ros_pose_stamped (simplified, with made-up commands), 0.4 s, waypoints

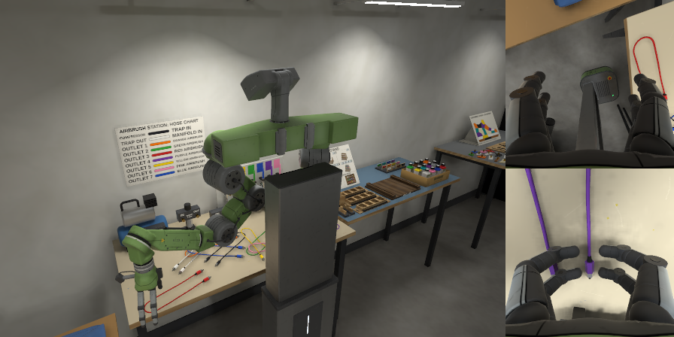R 460 -430 13, 0 1 -100, -28 96 0, 25, tips 18 -21 130, 18 20 130, -18 20 130, -18 -20 130. L 12 511 194, 0 0 -100, 95 -31 0, 126, tips 18 74 147, 18 -74 147, -18 -74 147, -18 74 147. Base. Camera -811 554 982, 82 -43 -39, -48 -88 -3
right_pose: {position: {x: 0.4602, y: -0.4296, z: 0.0133}, orientation: {x: -0.142, y: 0.990, z: 0.003, w: 0.001}}
right_gripper: {position: 0.0246}
right_thumb: {thumb_x: 0.0184, thumb_y: -0.0206, thumb_z: 0.1303}
right_index: {index_x: 0.0184, index_y: 0.0201, index_z: 0.1301}
right_middle: {middle_x: -0.0184, middle_y: 0.0201, middle_z: 0.1301}
right_ring: {ring_x: -0.0184, ring_y: -0.0200, ring_z: 0.1302}
left_pose: {position: {x: 0.0123, y: 0.5114, z: 0.1940}, orientation: {x: -0.809, y: -0.588, z: -0.001, w: 0.000}}
left_gripper: {position: 0.1261}
left_thumb: {thumb_x: 0.0184, thumb_y: 0.0740, thumb_z: 0.1466}
left_index: {index_x: 0.0184, index_y: -0.0741, index_z: 0.1465}
left_middle: {middle_x: -0.0184, middle_y: -0.0741, middle_z: 0.1465}
left_ring: {ring_x: -0.0184, ring_y: 0.0741, ring_z: 0.1465}
base: {forward: 0.0000, left: 0.0000, turn_left: 0.000}

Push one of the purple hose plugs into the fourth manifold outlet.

right_pose: {position: {x: 0.4601, y: -0.4295, z: 0.0093}, orientation: {x: -0.142, y: 0.990, z: 0.002, w: -0.001}}
right_gripper: {position: 0.0248}
right_thumb: {thumb_x: 0.0184, thumb_y: -0.0207, thumb_z: 0.1299}
right_index: {index_x: 0.0184, index_y: 0.0203, index_z: 0.1302}
right_middle: {middle_x: -0.0184, middle_y: 0.0203, middle_z: 0.1302}
right_ring: {ring_x: -0.0184, ring_y: -0.0203, ring_z: 0.1303}
left_pose: {position: {x: 0.0126, y: 0.5112, z: 0.1941}, orientation: {x: -0.809, y: -0.588, z: -0.001, w: 0.000}}
base: {forward: -0.0005, left: -0.0002, turn_left: 0.000}
